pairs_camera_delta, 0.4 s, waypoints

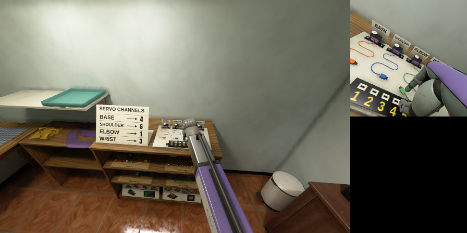R 69 152 888, -13 82 55, 23 -52 82, 5, tips 15 30 122, 16 64 123, 6 37 86, -9 31 78, -18 32 70. Base. Camera 705, 0 -84 -55

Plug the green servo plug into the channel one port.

position x=+10 y=+3 z=+41 rotation rx=-3.9 ry=+29.3 rz=+15.6 grip=-1 thumb thumb_x=-1 thumb_y=+1 thumb_z=+0 index index_x=+0 index_y=+0 index_z=+0 middle middle_x=+0 middle_y=+0 middle_z=+0 ring ring_x=+0 ring_y=+0 ring_z=+0 little little_x=+1 little_y=+1 little_z=+0 | base forward=+0 left=+0 turn_left=+0.0
